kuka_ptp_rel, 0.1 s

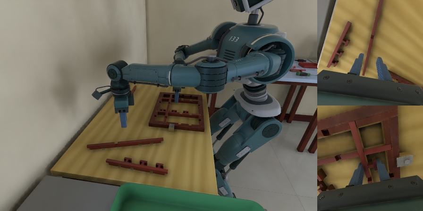R joints 58 38 -82 123 -117 93 -87, 331 -109 17, 1 0 -100, -20 -98 0, 33. L joints 93 36 -98 63 -85 85 33, 589 279 126, 0 0 -100, 11 -99 0, 35. Torso joints 332. Base. Camera 471 886 548, -3 -86 -50, -100 3 0

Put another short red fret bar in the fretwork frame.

R: PTP_REL {A1 0.08, A2 0.01, A3 0.07, A4 0.07, A5 0.12, A6 0.09, A7 0.03}
R: GRIP(0.0)
